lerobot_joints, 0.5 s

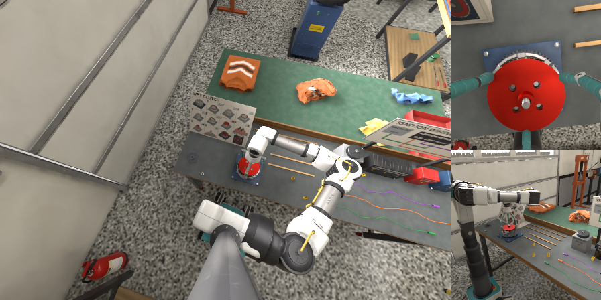R joints 81 25 -97 110 -102 83 25, 373 11 102, 0 0 -100, -49 -87 0, 121, tips 0 -65 199, 57 34 199, -59 35 199. Torso joints 475. Base. Camera 31 18 1115, 34 15 -93, 41 -91 0
{"j1.pos": 81.2, "j2.pos": 25.4, "j3.pos": -96.8, "j4.pos": 109.9, "j5.pos": -101.5, "j6.pos": 83.2, "j7.pos": 25.0, "grip.pos": 69, "thumb_x.pos": 0.0, "thumb_y.pos": -65.2, "thumb_z.pos": 199.1, "index_x.pos": 56.8, "index_y.pos": 33.9, "index_z.pos": 199.5, "middle_x.pos": -59.3, "middle_y.pos": 35.4, "middle_z.pos": 199.1, "t1.pos": 474.8, "forward.pos": 0.0, "left.pos": 0.0, "turn_left.pos": 0.0}

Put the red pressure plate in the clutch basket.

{"j1.pos": 79.9, "j2.pos": 25.4, "j3.pos": -97.6, "j4.pos": 109.1, "j5.pos": -103.0, "j6.pos": 82.2, "j7.pos": 24.6, "grip.pos": 61, "thumb_x.pos": 0.0, "thumb_y.pos": -38.2, "thumb_z.pos": 198.3, "index_x.pos": 22.8, "index_y.pos": 14.7, "index_z.pos": 197.5, "middle_x.pos": -22.5, "middle_y.pos": 12.4, "middle_z.pos": 197.1, "t1.pos": 474.8, "forward.pos": 0.0, "left.pos": 0.0, "turn_left.pos": 0.0}
